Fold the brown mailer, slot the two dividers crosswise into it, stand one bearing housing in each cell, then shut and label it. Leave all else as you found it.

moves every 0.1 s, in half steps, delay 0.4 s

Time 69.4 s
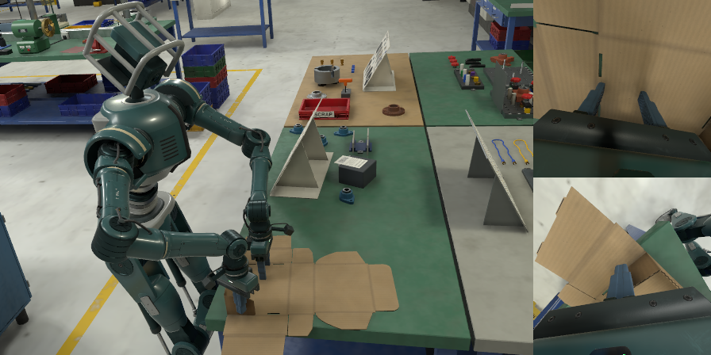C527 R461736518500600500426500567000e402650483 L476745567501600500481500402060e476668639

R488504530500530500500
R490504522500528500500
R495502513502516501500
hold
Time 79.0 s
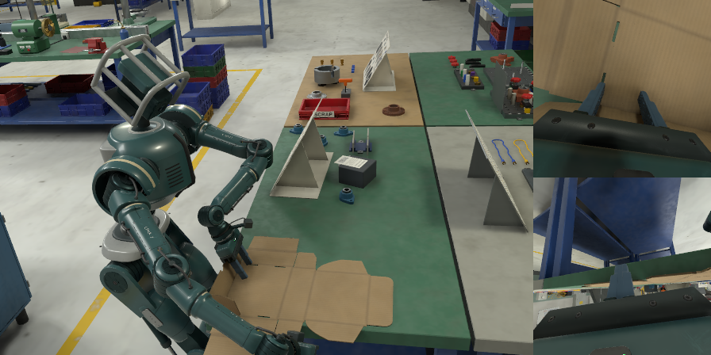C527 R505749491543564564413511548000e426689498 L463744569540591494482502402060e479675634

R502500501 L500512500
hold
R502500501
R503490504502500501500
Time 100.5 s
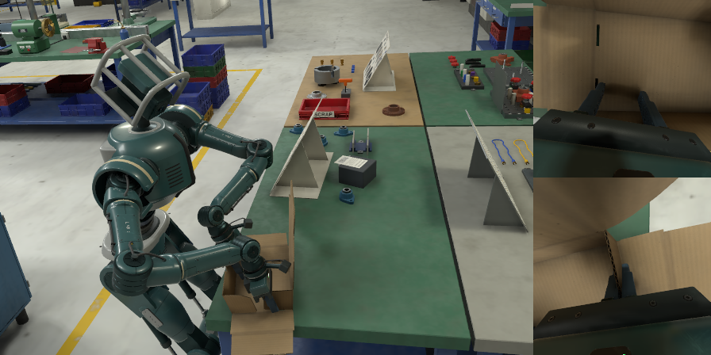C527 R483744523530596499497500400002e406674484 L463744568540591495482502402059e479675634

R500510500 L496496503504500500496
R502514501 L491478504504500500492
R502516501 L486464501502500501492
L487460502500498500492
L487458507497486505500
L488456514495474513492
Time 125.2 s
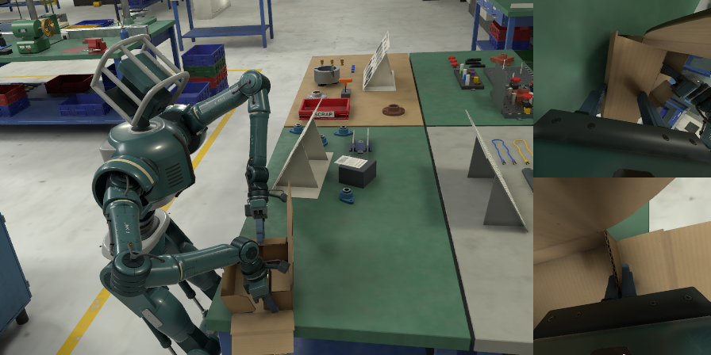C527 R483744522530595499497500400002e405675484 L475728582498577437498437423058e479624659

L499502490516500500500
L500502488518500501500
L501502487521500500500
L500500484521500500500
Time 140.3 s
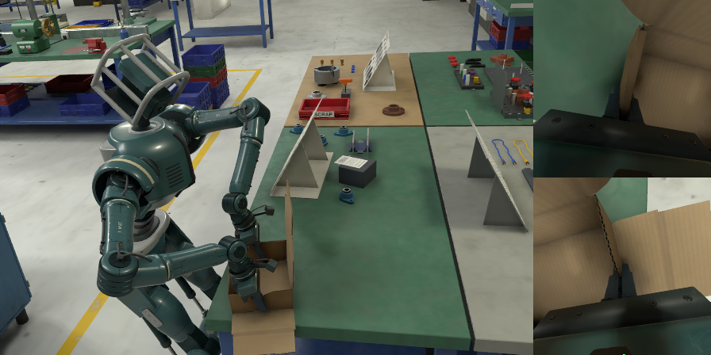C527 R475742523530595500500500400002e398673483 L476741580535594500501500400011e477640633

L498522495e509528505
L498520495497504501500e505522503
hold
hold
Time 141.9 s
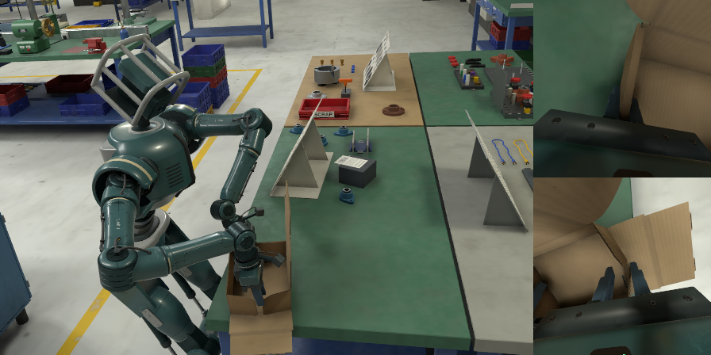C527 R474729519514599507489508401029e400669482 L476742580549587499500499400010e478648632

R503500486506534510500
R501502487505534512500 L500508500
R501502487505534512500
R501500487506534510500
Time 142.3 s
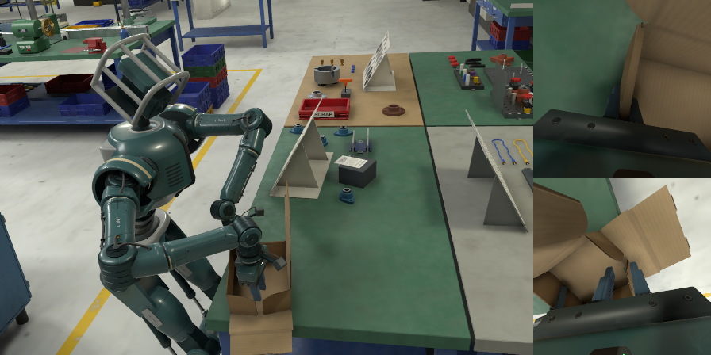C527 R474723515506599512464513408029e401667482 L476742580549587499500499400010e478648632

R501500487506534510500
R500506491504532509500
R500512496503532506500
R501516498502532505500
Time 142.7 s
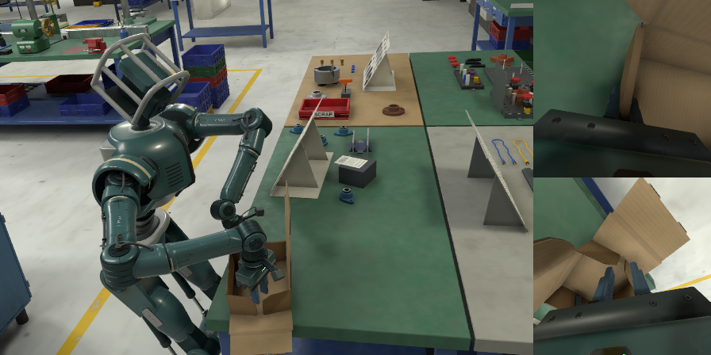C527 R474723513501599515440513421029e402666483 L476742580549587499500499400010e478648632

R501516498502534505500
R501518498502534505500
R499518497502534508500
R499518497502532508500
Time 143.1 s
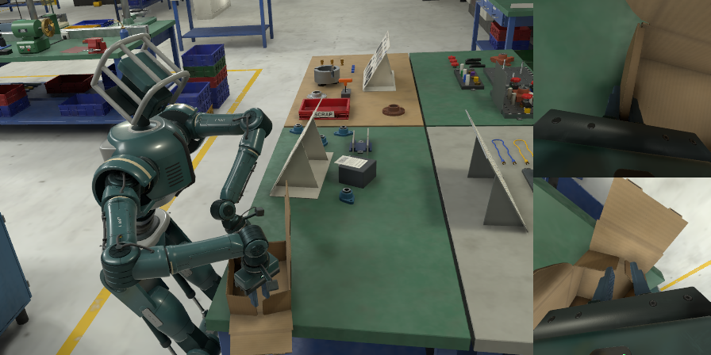C527 R474725511499598519421511439029e402667483 L476742580549587499500499400010e478648632

R501520498502532505500
R500530500502532505500
R498538504501534507500
R500544504499534506500
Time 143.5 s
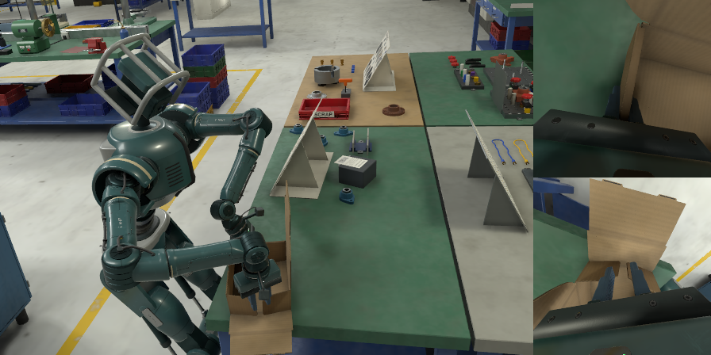C527 R474728511499598520408507462029e402668483 L476742580549587499500499400010e478648632

R503540504499530506500
R501524503500518504500
hold
hold
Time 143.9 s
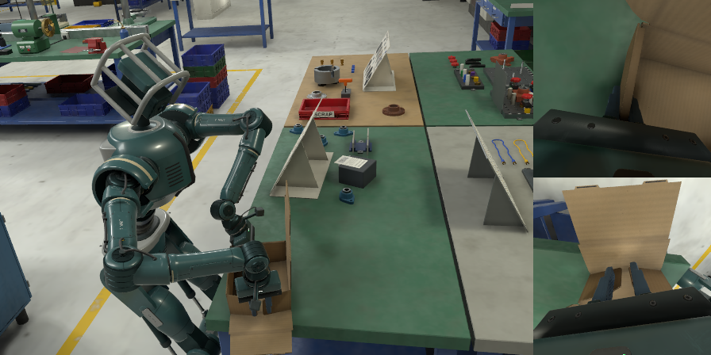C527 R474735511499598521401502487029e402670483 L476742580549587499500499400010e478648632

hold
R503500499
hold
R498502512500502500500
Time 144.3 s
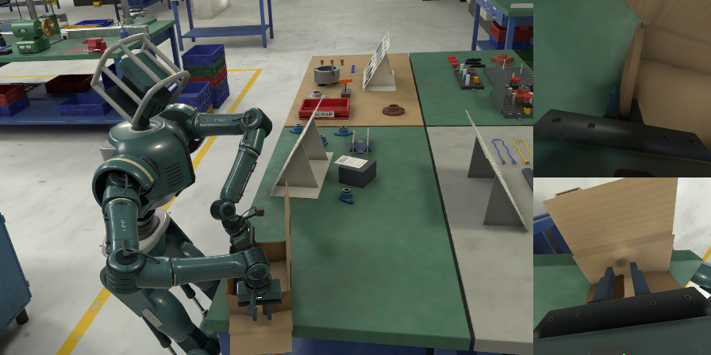C527 R474740512499598521400500498029e403672483 L476742580549587499500499400010e478648632

R490504535500504500500e496494498
R486504550500504500500
R494502549
R498502549502500501513
R501500548
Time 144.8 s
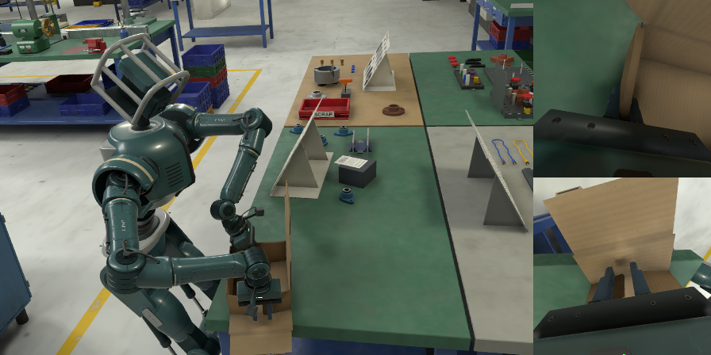C527 R474740513499598521400500498029e403672483 L476742580549587499500499400010e478648632

R501498544500500500522
R501500535
R502502526500500500519
R499502522
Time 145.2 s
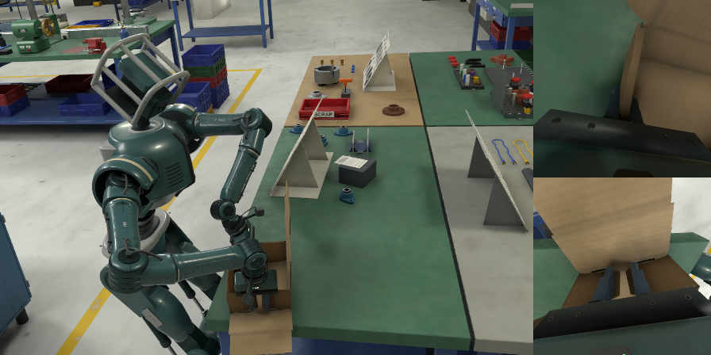C527 R472740524500598521400500500034e405672484 L476742580549587499500499400010e478648632

R499502518502500501519
R500502516
R501502514501500498520
R499502513
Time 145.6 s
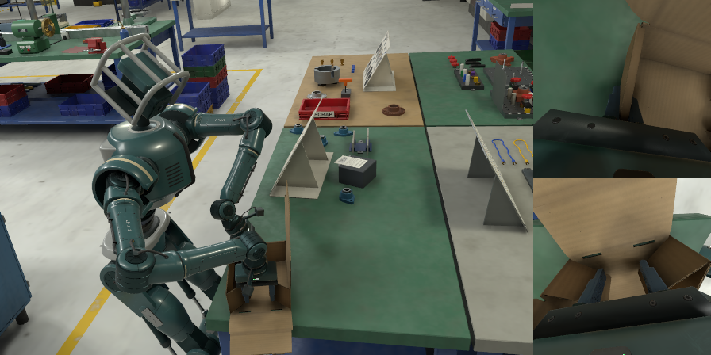C527 R472740532500598520400500500064e408673485 L476742580549587499500499400010e478648632

R499502513500500500518
R500502512
R501500510
hold
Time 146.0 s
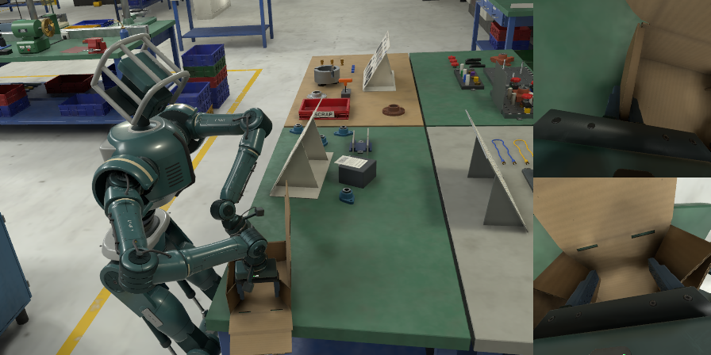C527 R472740535500598521400500500092e409674485 L476742580549587499500499400010e478648632

R503492499500500500490
R503478490500500500490
R502462480501496498490
R500450475504488497482
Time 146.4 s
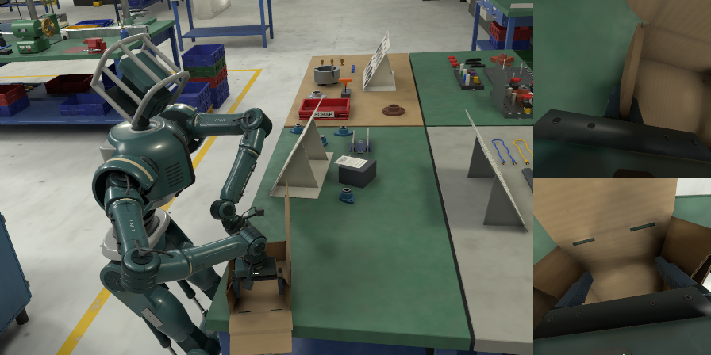C527 R472741538500598521400500500110e410674486 L476742580549587499500499400010e478648632

R502440467506480497490
R504434456507474495485
R502446462506478494500
R501474482
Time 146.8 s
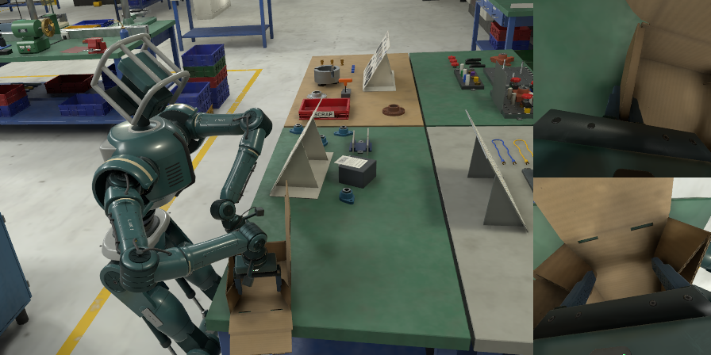C527 R472736536500598521400500499099e409672485 L476742580549587499500499400010e478648632

R502496496500498500500
hold
hold
hold
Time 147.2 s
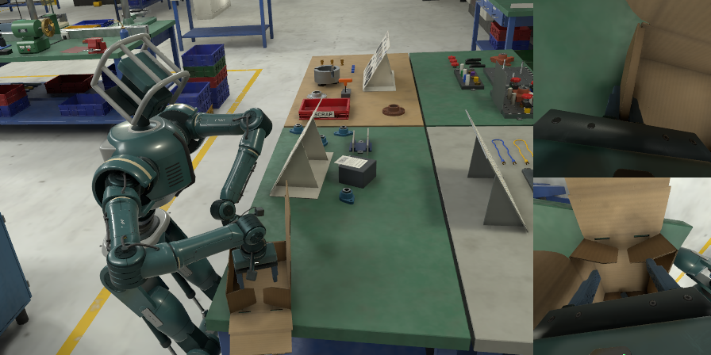C527 R473723528500597526402505483076e404668483 L476742580549587499500499400010e478648632

hold
hold
R503492499503490495495 L502496505e508510511
R505484498507480488500e489490496 L505486512e515512527
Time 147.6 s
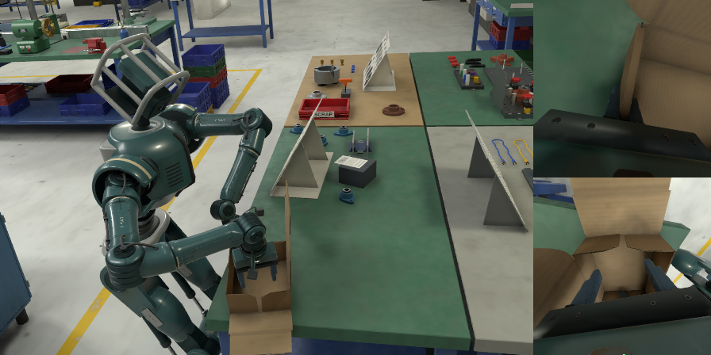C527 R473722528500597526402505482075e404668483 L476742580549587499500499400010e478648632

R508480502509478484500 L515484522500502500500e518500537
R507482504507478483496 L522486535500504500500
R508486502506478485500 L529492548498506499500
R506488501508478486500 L533496557498506499500
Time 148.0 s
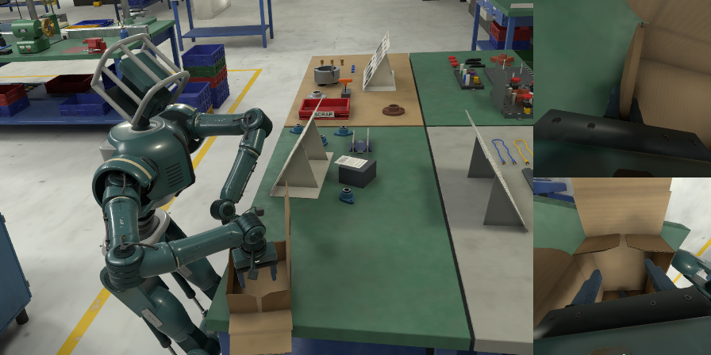C527 R473722528501596526402507479075e404668483 L476742580550587499500499400010e479649633

R507488499508478486500 L540498565500506500500
R505492498506478485500 L544502570500506500500
R505496498506478485500 L548500574500508500500
R505498498506478485500 L549498577500508500500e512494598
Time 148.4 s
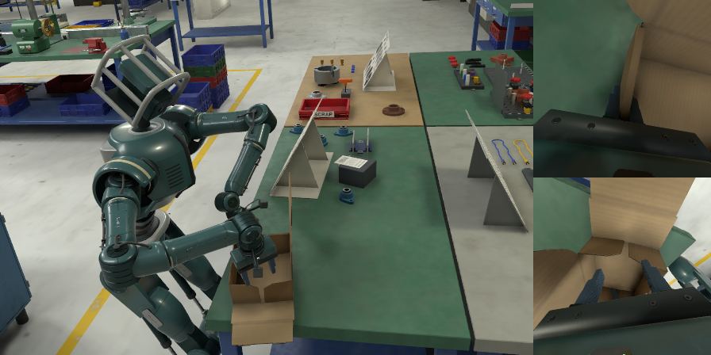C527 R475718528507594532409519463066e401666482 L480739588550587497496499400010e483647642

R506500497508478486500 L550498580500508500500e511518620
R507502495508480486500 L546502582500508500500e504538634
R506506494506480485500 L543504576497506501500e491542632
R505510491506478485500 L540504568496506500500e479542621
